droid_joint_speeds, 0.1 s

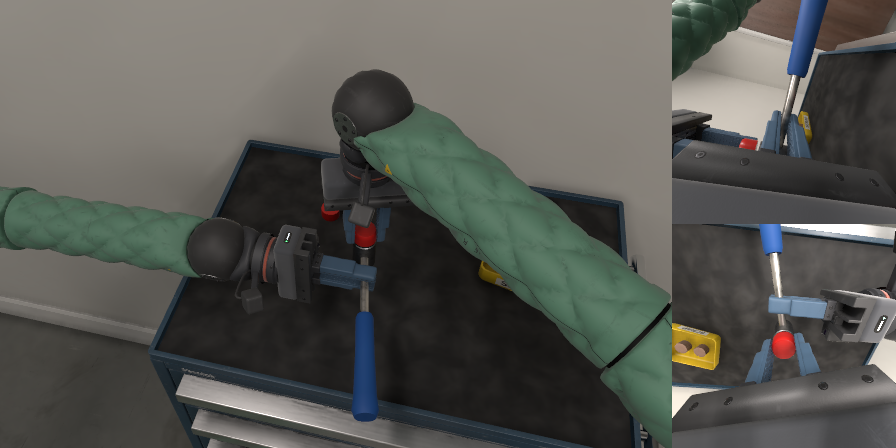R joints 95 54 -83 117 -83 98 38, 680 -231 166, 0 0 -100, -45 90 0, 29. L joints 65 26 -79 116 -136 9 -65, 637 -250 124, 14 -99 0, -1 0 -100, 10. Torso joints 684. Camera 177 -386 817, 59 23 -77, 36 -93 0

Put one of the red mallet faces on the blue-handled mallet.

[-0.01, 0.01, 0.00, 0.02, -0.02, -0.03, 1.30, 1.00, 0.00, 0.00, 0.00, 0.00, 0.00, 0.00, 0.00, 1.00, 0.000]
